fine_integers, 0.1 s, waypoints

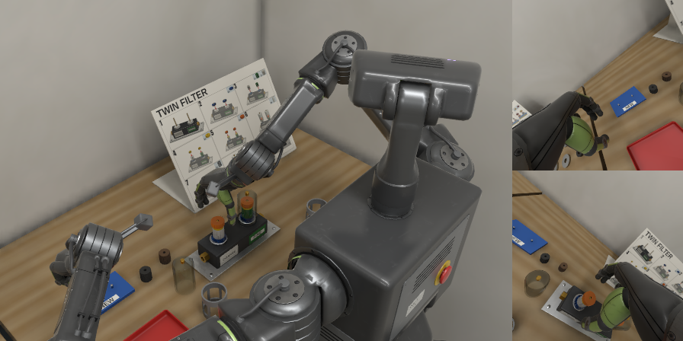R 454 -25 984, 0 0 -100, 100 1 0, 77, tips 15 1 124, 23 93 125, 6 93 125, -10 40 66, -21 39 60. L 443 317 1023, 0 0 -100, -100 1 0, 35, tips 15 -22 124, 24 -72 125, 7 -72 126, -10 -40 66, -21 -39 60. Base. Camera -261 610 1862, 53 -57 -62, -73 -69 1
45385,-2459,98429,-22092,-22336,-27,7728,1479,71,12419,2345,9305,12490,617,9294,12497,-1025,4042,6612,-2148,3898,5962,44349,31662,102311,-22098,22269,-5,3544,1532,-2162,12421,2398,-7206,12529,671,-7205,12557,-977,-3979,6634,-2149,-3915,5961,0,0,0

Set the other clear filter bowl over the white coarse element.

45115,1693,97325,-20165,-24087,-4,7683,1495,121,12413,2342,9325,12488,614,9312,12498,-1030,4047,6559,-2080,3913,5799,44343,31679,102329,-22146,22271,14,3567,1547,-2123,12423,2393,-7232,12486,674,-7207,12559,-980,-3989,6549,-2104,-3925,5887,-8,21,2
